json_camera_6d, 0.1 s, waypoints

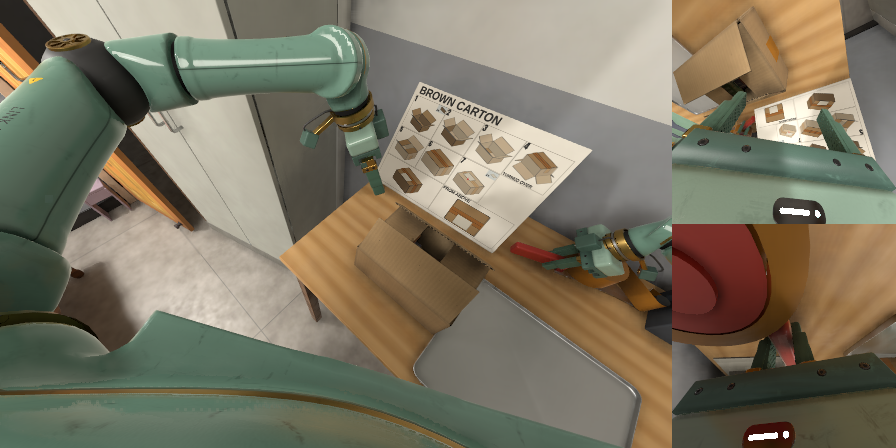R 560 95 610, -39 36 85, -40 76 -51, 22. L 78 -113 479, 37 50 78, -7 -83 56, 100. Base. Camera 583, 0 -56 -83
{"right": {"position": [0.560, 0.095, 0.610], "rotation": [0.829, 0.538, 0.152, -0.402, 0.762, -0.508], "gripper": 0.022}, "left": {"position": [0.078, -0.113, 0.479], "rotation": [-0.927, 0.265, 0.267, -0.074, -0.826, 0.559], "gripper": 0.100}, "base": [0.000, 0.000, 0.000]}

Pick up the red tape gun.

{"right": {"position": [0.560, 0.093, 0.606], "rotation": [0.830, 0.537, 0.151, -0.401, 0.763, -0.507], "gripper": 0.000}, "left": {"position": [0.078, -0.113, 0.479], "rotation": [-0.927, 0.264, 0.267, -0.074, -0.826, 0.559], "gripper": 0.100}, "base": [0.000, 0.000, 0.001]}
